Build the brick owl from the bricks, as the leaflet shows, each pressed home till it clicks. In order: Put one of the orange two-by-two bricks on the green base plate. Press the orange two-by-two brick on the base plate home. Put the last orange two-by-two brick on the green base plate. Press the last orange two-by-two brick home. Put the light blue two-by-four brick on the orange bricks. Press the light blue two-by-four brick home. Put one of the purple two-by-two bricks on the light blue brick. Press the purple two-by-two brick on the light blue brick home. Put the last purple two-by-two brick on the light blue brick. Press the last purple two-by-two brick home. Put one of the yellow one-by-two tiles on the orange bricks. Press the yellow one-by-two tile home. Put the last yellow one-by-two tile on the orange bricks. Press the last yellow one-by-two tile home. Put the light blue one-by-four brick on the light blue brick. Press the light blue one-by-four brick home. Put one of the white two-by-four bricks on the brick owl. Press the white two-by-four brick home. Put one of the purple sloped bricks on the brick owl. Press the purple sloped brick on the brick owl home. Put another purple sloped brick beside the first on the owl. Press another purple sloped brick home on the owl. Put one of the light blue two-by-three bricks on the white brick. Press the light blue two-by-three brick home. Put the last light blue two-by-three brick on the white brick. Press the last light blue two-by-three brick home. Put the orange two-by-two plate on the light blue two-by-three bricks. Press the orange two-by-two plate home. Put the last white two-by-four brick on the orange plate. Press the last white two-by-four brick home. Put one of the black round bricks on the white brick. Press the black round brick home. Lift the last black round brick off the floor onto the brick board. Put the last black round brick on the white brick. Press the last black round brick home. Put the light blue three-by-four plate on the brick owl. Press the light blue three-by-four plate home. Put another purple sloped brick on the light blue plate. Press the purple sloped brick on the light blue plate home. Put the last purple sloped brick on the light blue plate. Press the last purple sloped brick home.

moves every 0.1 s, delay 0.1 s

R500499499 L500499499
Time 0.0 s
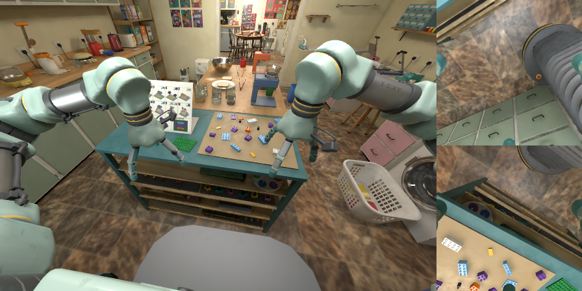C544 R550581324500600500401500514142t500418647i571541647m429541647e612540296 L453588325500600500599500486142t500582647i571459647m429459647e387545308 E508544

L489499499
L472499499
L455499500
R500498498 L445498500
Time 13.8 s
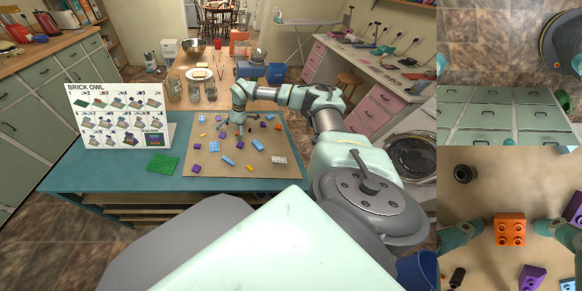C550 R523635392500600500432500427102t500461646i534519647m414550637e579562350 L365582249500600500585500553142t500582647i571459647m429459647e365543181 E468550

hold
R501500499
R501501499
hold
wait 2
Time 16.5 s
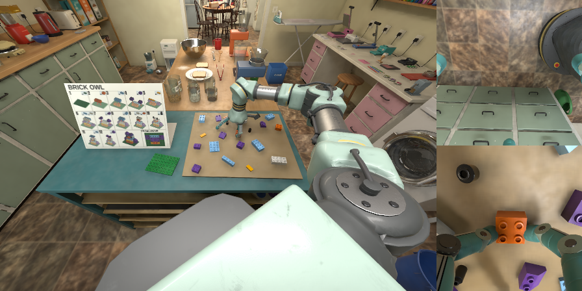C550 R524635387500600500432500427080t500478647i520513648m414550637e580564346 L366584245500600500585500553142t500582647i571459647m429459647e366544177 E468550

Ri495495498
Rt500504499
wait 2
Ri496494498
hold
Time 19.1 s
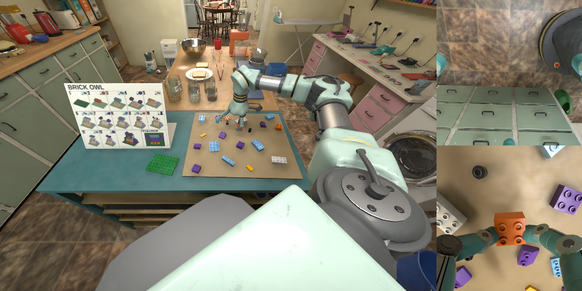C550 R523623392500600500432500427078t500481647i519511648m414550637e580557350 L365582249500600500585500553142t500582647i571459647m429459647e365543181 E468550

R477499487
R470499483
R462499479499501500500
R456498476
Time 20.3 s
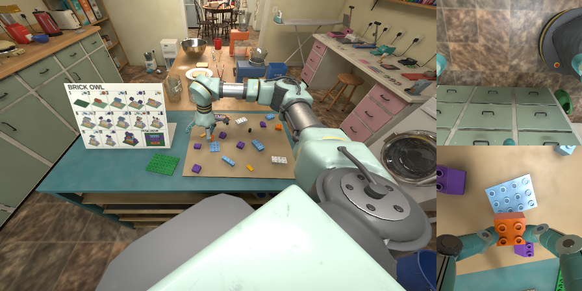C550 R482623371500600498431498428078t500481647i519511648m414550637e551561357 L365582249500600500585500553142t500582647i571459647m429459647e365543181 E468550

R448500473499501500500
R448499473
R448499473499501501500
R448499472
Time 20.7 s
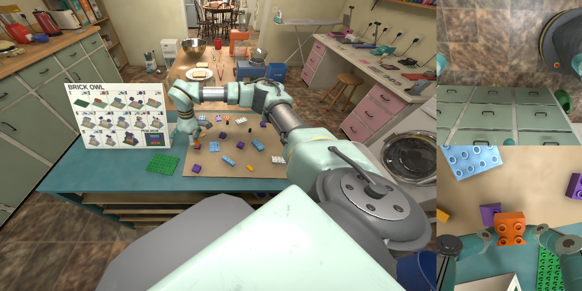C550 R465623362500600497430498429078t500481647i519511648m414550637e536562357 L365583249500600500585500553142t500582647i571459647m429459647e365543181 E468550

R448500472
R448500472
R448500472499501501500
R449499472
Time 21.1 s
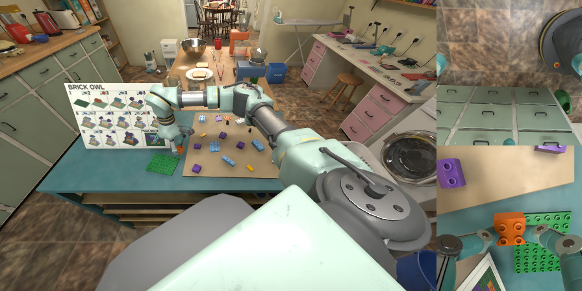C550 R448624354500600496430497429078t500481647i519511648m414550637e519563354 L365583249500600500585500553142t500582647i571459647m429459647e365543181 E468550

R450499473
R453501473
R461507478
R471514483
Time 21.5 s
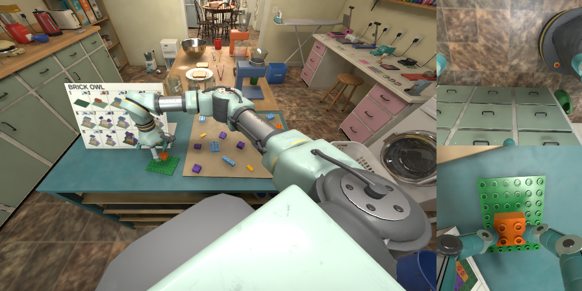C550 R434626342499600495429496430078t500481647i519511648m414550637e506566343 L366584245500600500585500553142t500582647i571459647m429459647e366544177 E468550

R483519490
R492520495
R498514498
hold
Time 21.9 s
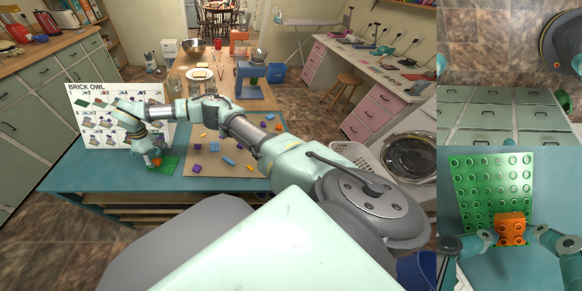C550 R430632339499600495429496430078t500481647i519511648m414550637e501570340 L366584245500600500585500553142t500582647i571459647m429459647e366544177 E468550

R501502499
R501500499499500500500
hold
hold
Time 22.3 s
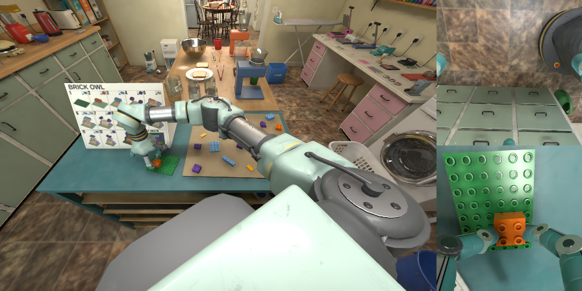C550 R429633339499600495429496430078t500481647i519511648m414550637e501570340 L366584245500600500585500553142t500582647i571459647m429459647e366544177 E468550

R502499500
hold
R502500500500501500500
R502501500
R502502500
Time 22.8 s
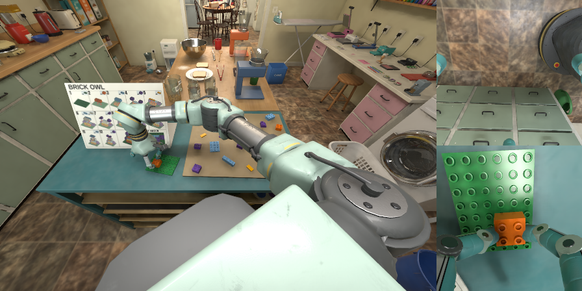C550 R429634339499600494429496430078t500481647i519511648m414550637e501570340 L366584245500600500585500553142t500582647i571459647m429459647e366544177 E468550

R501503500
R501503500
R501503500
hold
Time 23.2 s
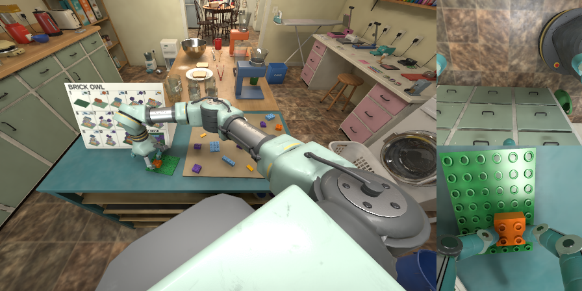C550 R429635339499600494428496430078t500481647i519511648m414550637e500571340 L366584245500600500585500553142t500582647i571459647m429459647e366544177 E468550

hold
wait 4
R503498500
hold
hold
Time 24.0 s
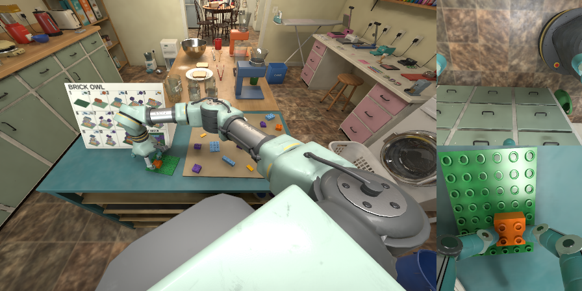C550 R429635340499600495428496430078t500481647i519511648m414550637e501571340 L366584245500600500585500553142t500582647i571459647m429459647e366544177 E468550

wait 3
R501499499
R500500499
hold
hold
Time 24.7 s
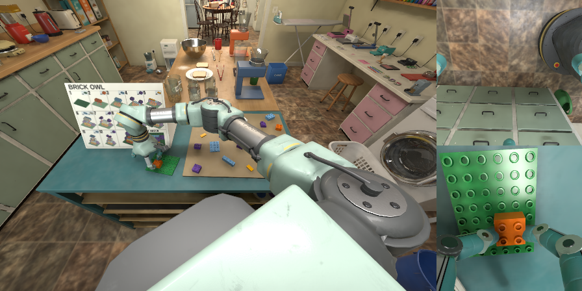C550 R429635340499600495428496430078t500481647i519511648m414550637e501571339 L366584245500600500585500553142t500582647i571459647m429459647e366544177 E468550

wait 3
R502500499
R502501499499500500500
R501502500
R501502500
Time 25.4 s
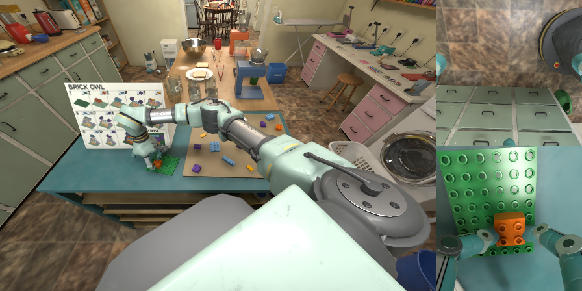C550 R429636339499600494429495430078t500481647i519511648m414550637e500572339 L366584245500600500585500553142t500582647i571459647m429459647e366544177 E468550

hold
hold
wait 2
R502502500
R502503500
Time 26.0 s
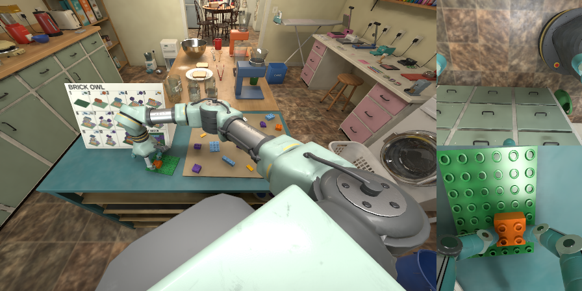C550 R429636340499600494429495430078t500481647i519511648m414550637e500572339 L366584245500600500585500553142t500582647i571459647m429459647e366544177 E468550

R502504500
hold
R502504499
hold
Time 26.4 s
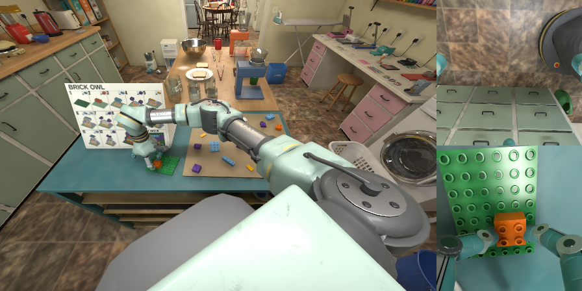C550 R429636340499600494428495430078t500481647i519512648m414550637e500572339 L366584245500600500585500553142t500582647i571459647m429459647e366544177 E468550

hold
R502503499500500501500
Rt500499500i495497498
Ri493495497
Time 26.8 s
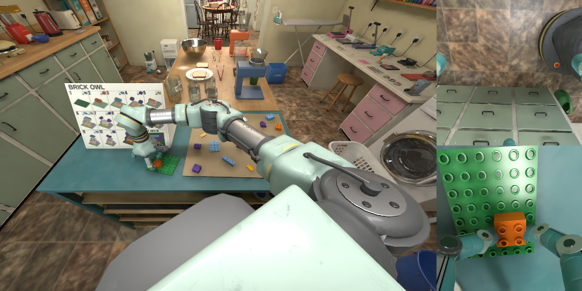C550 R429636340499600494429495430078t500481646i519512647m414550637e500572339 L366584245500600500585500553142t500582647i571459647m429459647e366544177 E468550

Ri491493497
Rt500500501i489492496
Rt500501501i489491495
Rt500502501i488490494
R503505500
hold
R503507500t500501499i498498498
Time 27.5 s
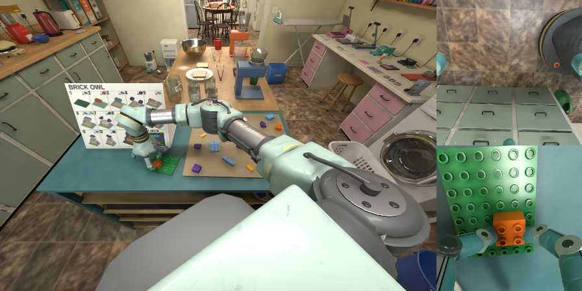C550 R429636340499600494429495430078t500480647i518511648m414550637e500572339 L366584245500600500585500553142t500582647i571459647m429459647e366544178 E468550

Rt500502498i496496497
Ri494494496
Rt500502500i492491496
Rt500502501i490488495
Rt500502502i491487495
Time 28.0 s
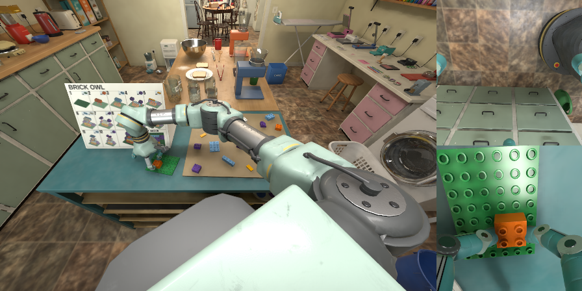C550 R429637340499600494429495430078t500481646i519512647m414550637e500573339 L366584245500600500585500553142t500582647i571459647m429459647e366544178 E468550

Rt500501503i492486495
Ri491485495
Ri491485494
Ri490484493
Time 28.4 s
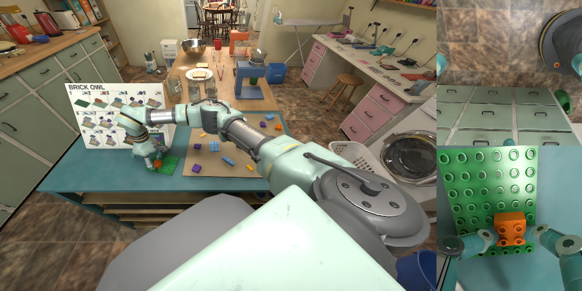C550 R429636340499600495428495430078t500481648i519511648m414550637e500572340 L366584245500600500585500553142t500582647i571459647m429459647e366544178 E468550

R502508500t500501499
R502509500t500502498
Rt500502497
R503509500t500503496
R503509500t500504497
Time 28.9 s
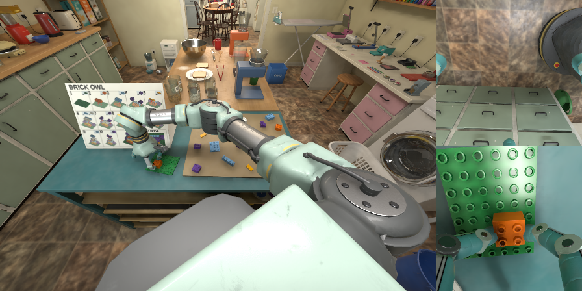C550 R428637340499600494428495430079t500479645i519510648m414550637e500573340 L366584245500600500585500553142t500582647i571459647m429459647e366544178 E468550

Rt500506499i489486493
Rt500508501
Rt500509501i489487493
Rt500510501i489487493
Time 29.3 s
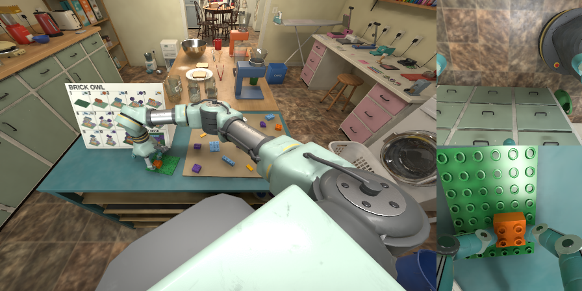C550 R429637340499600495428495430078t500481646i519512648m414550637e500572340 L366584245500600500585500553142t500582647i571459647m429459647e366544178 E468550

Rt500509501
Rt500507500i490485493
Rt500505499i491484493
Rt500502497i491482493
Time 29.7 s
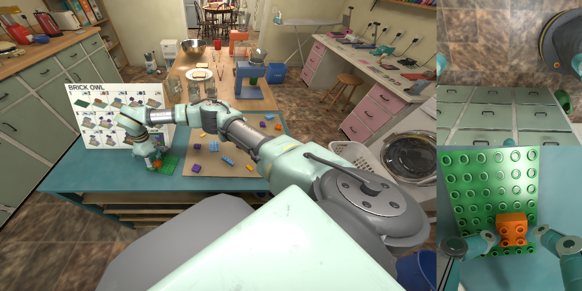C550 R428636341499600495428496431077t500483648i519513648m414550637e499572340 L366584245500600500585500553142t500582647i571459647m429459647e365544178 E468550

R501508498t500500495i492482493
R501506499t500499495i492482493
R502503500t500499496i491483493
R503500501t500502499i490485493
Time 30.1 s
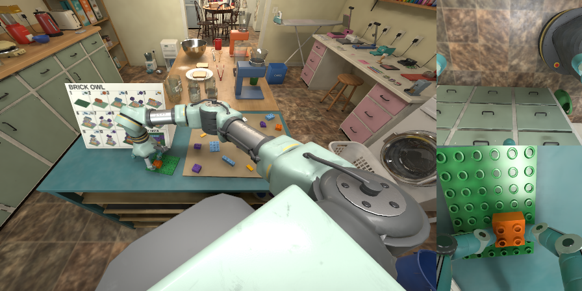C550 R428637340499600494428495430080t500477644i520508647m414550637e500573339 L366585245500600500585500553142t500582647i571459647m429459647e366544178 E468550

R504498501t500507502i489488493
R504497500t500510501i487491493
Rt500511501i486493493
Rt500511500i485494493
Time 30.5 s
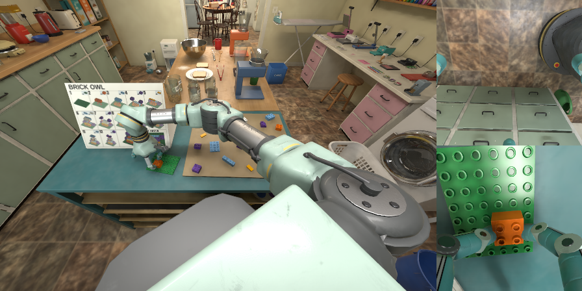C550 R429636340499600494429495430078t500480647i519510648m414550637e501572339 L366584245500600500585500553142t500582647i571459647m429459647e366544177 E468550

Rt500512499i485494493
R501500498t500510497
hold
hold
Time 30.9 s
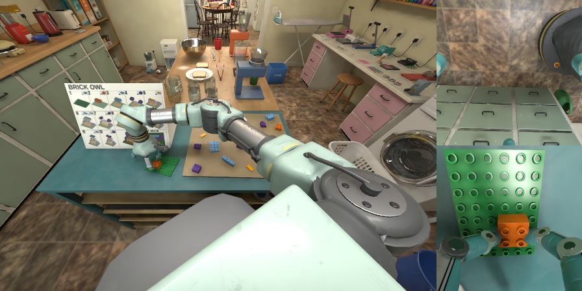C550 R429636340499600494429495430076t500484648i517516648m414550637e500572339 L366584245500600500585500553142t500582647i571459647m429459647e366544177 E468550

R502500499
hold
Rt500489500i509505500
Rt500492498i508504500
Rt500492497i507504499
Rt500492497i508505500
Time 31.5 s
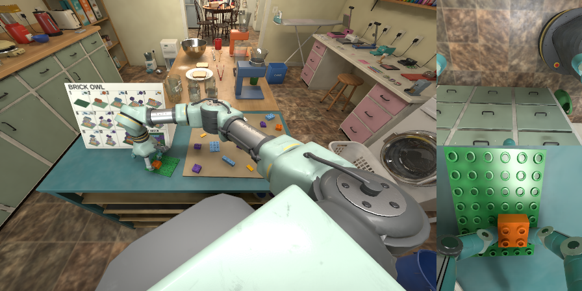C550 R429636339499600494429495430085t500477646i522520648m414550637e501572339 L366584245500600500585500553142t500582647i571459647m429459647e366544177 E468550

Rt500487500i506502500
Rt500488502i505499500
Rt500493502i503497500
Rt500498501i502497500
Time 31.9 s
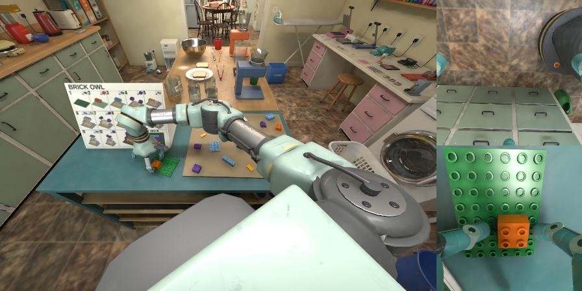C550 R429636339499600494429495430098t500464646i529521647m414550637e501572339 L366584245500600500585500553142t500582647i571459647m429459647e366544177 E468550

Rt500500501
Rt500501500
Rt500502500
Rt500501500
Rt500499500i500500499
Rt500499500
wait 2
R502495499i501499500
R502490499
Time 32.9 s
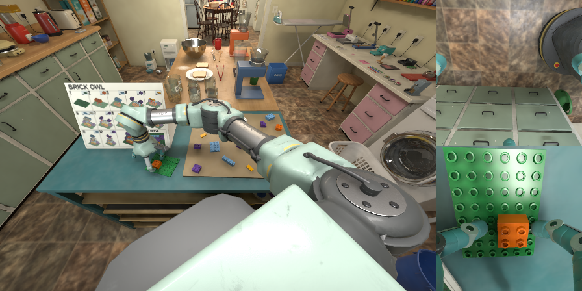C550 R429636339499600494429495430098t500464647i530518646m414550637e501572339 L366584245500600500585500553142t500582647i571459647m429459647e366544177 E468550

R502486500
R501484500
R502486499501500500500
R503489498503501499500
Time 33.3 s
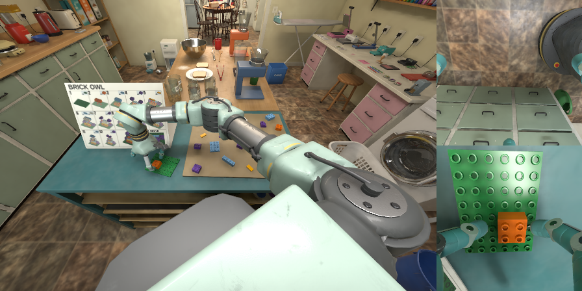C550 R429633340499600494429495430098t500464647i531517646m414550637e501570340 L366584245500600500585500553142t500582647i571459647m429459647e366544177 E468550

R504492496504501499500
R504493496504501499500
R504493496504501499500
R504493496
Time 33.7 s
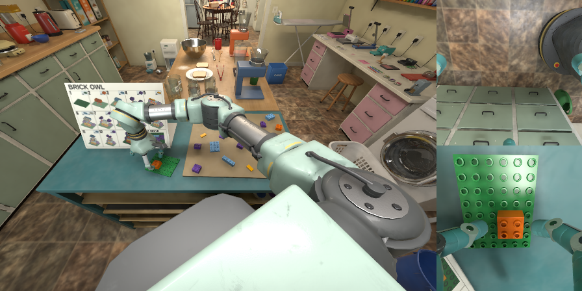C550 R430631339500600497428498431098t500464647i531517646m414550637e501568341 L366584245500600500585500553142t500582647i571459647m429459647e366544177 E468550

R504494497
R503496498501500500500
R503498499501500500500
hold
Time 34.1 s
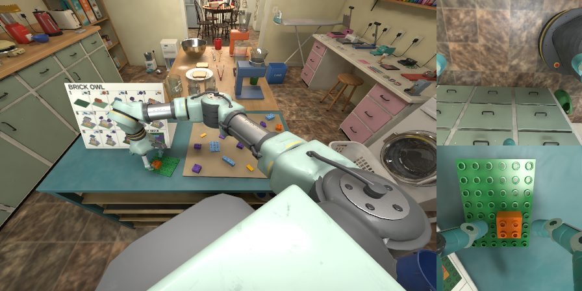C550 R431629338500600500427500431098t500464647i531517646m414550637e501567341 L366584245500600500585500553142t500582647i571459647m429459647e366544177 E468550

hold
hold
Rt500510500i491495500
Rt500507504i494497502
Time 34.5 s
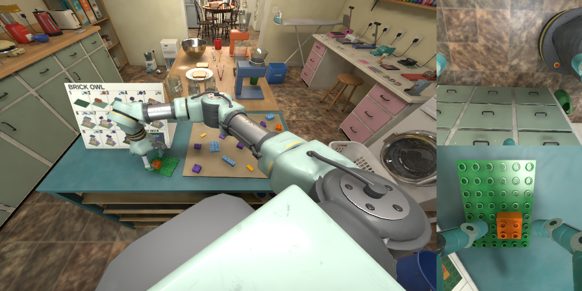C550 R431629338500600500427500431095t500467647i529516646m414550637e501567341 L366584245500600500585500553142t500582647i571459647m429459647e366544177 E468550

Rt500507504i493497502
Rt500510501i493497501
Rt500515498i494496501
R501498499t500516497i494496501
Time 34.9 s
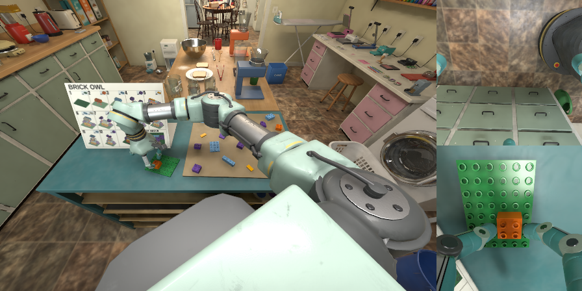C550 R431629338500600500427500431079t500480649i521512649m414550637e501567341 L366584245500600500585500553142t500582647i571459647m429459647e366544177 E468550

Rt500512497i493496500
Rt500506498i491495499
Ri490494498
hold
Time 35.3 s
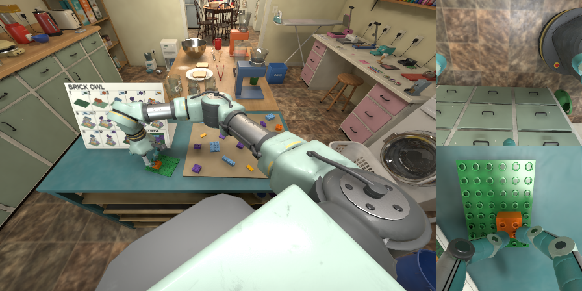C550 R431629338500600500427500431065t500492646i512507648m414550637e501567341 L366584245500600500585500553142t500582647i571459647m429459647e366544177 E468550

Ri495497498
Ri498499499
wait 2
R503501499
R504503499
R504505499
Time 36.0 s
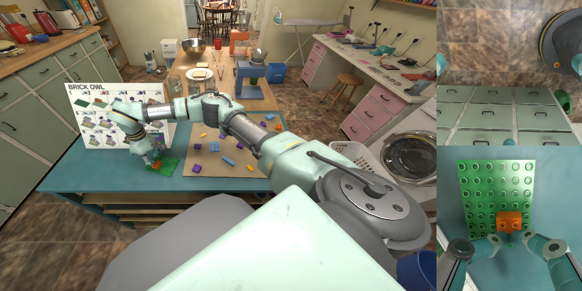C550 R431629338500600500427500431062t500492646i508504647m414550637e502567341 L366584245500600500585500553142t500582647i571459647m429459647e366544177 E468550

R503504500
R502504500
R502503500
R502503500
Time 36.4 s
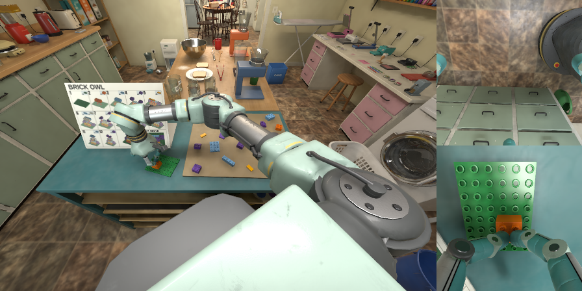C550 R431631338500600500427500431062t500492646i508504647m414550637e502568341 L366584245500600500585500553142t500582647i571459647m429459647e366544177 E468550

R502503499
R502505499t500500501i499499500
Ri499499499
R501506499
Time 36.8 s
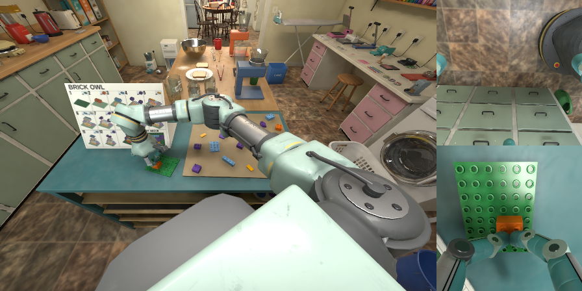C550 R431631338500600500427500431061t500493646i507504647m414550637e502569341 L366584245500600500585500553142t500582647i571459647m429459647e366544177 E468550

R501505499t500498502i498498499
Ri499499500
Rt500497502
Rt500496501i499500500
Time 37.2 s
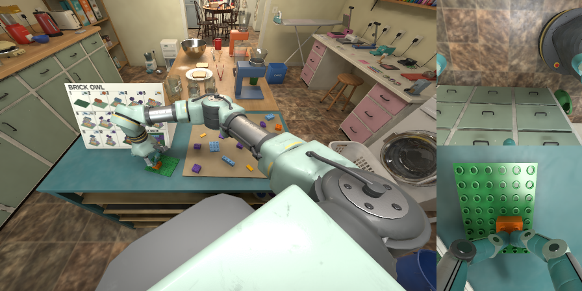C550 R431632338500600500427501431061t500493647i508504647m414550637e501569341 L366584245500600500585500553142t500582647i571459647m429459647e366544178 E468550

Rt500496500
Rt500496500i498500499
hold
Ri497502499
R501504501t500499502i497504499
R501506501t500501502i496505499
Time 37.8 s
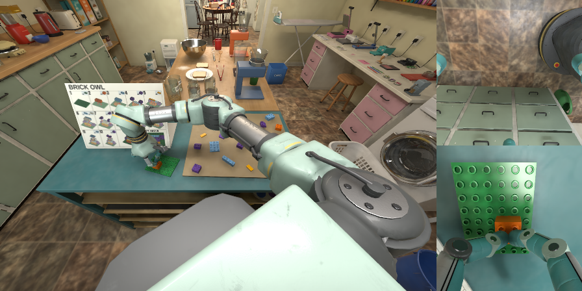C550 R431632338501600500427500431062t500491646i508503646m414550637e501569341 L366584245500600500585500553142t500582647i571459647m429459647e366544178 E468550

R501507501t500503502i495505500
R501508500
hold
R500509499t500495500i499496499
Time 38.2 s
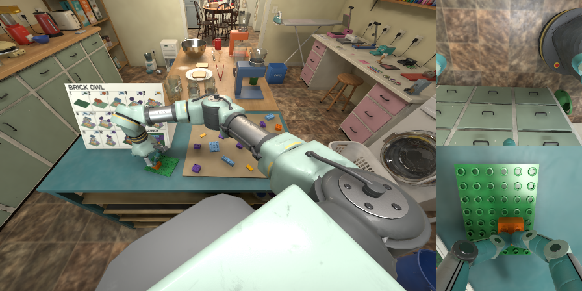C550 R431632339500600500427501431060t500495647i507506647m414550637e501569341 L366584245500600500585500553142t500582647i571459647m429459647e365544178 E468550

Rt500492499i499494498
Rt500492499i498492498
Rt500490502
Rt500491505i499498500
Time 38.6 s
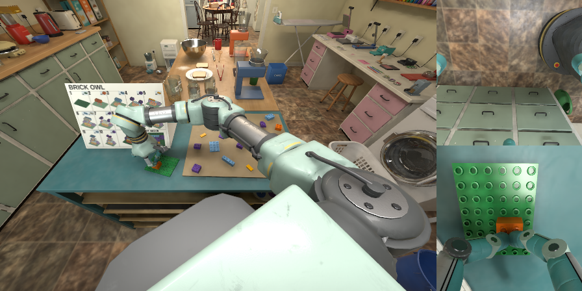C550 R431633338501600500427500431061t500491643i506501645m414550637e501569341 L366585245500600500585500553142t500582647i571459647m429459647e366544178 E468550

Rt500498505i500502501
Rt500506502i501503501
Rt500507501
R501505499t500507501
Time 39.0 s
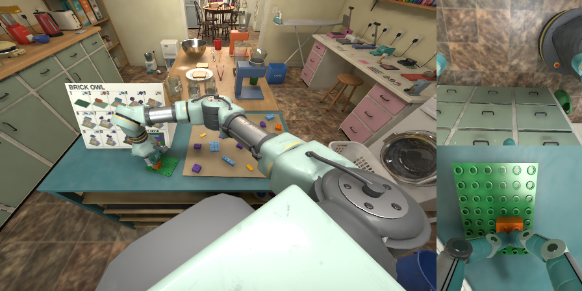C550 R431632339500600500427501431059t500494645i507504646m414550637e501569341 L366584245500600500585500553142t500582647i571459647m429459647e366544178 E468550

R500501499t500501502
R500499498t500496503i500498500
R500497498t500491503
R501494498t500489501
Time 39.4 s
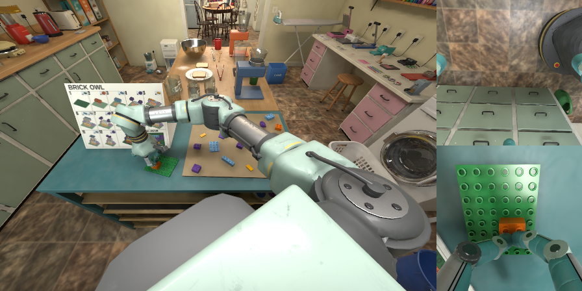C550 R431632338501600500427501431060t500496647i508506647m414550637e501569341 L365585245500600500585500553142t500582647i571459647m429459647e365544177 E468550

R501491499t500491499
R500486500t500492499
R498481501t500501499
R496479501t500505500
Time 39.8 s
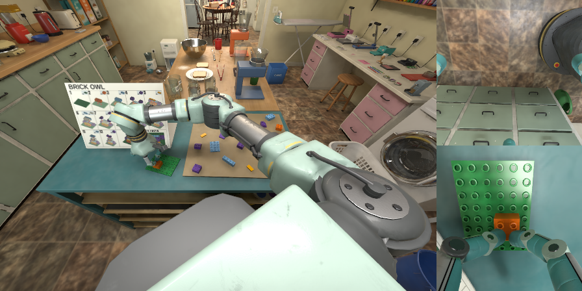C550 R431629338500600500427500431066t500485647i507504647m414550637e502567341 L366584245500600500585500553142t500582647i571459647m429459647e366544177 E468550

R495478501t500506500
R494477501t500504500
R495478501
R497483501
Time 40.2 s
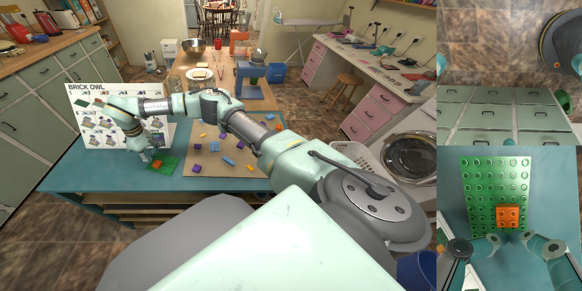C550 R429623339500600500427500431062t500491647i507504647m414550637e499562341 L366584245500600500585500553142t500582647i571459647m429459647e366544177 E468550

hold
hold
hold
hold
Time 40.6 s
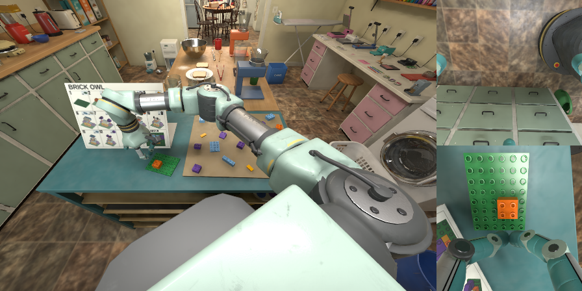C550 R428620339500600500427500431062t500491647i507504647m414550637e499560341 L366584245500600500585500553142t500582647i571459647m429459647e366544177 E468550

Rt500491499i507504500m494504495
Rt500492498m491505492
Rt500492498i507504500
Rt500488500i507504499
Rt500485501i507504499
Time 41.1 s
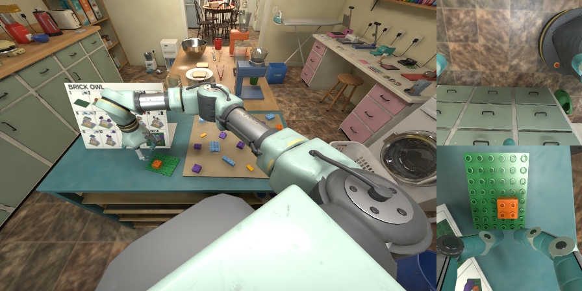C550 R428620339500600500427500431079t500482645i514508647m406554630e499560341 L366584245500600500585500553142t500582647i571459647m429459647e366544177 E468550

Rt500484501i507504499
Rt500490501i509505501
Ri510506501
Ri509505501
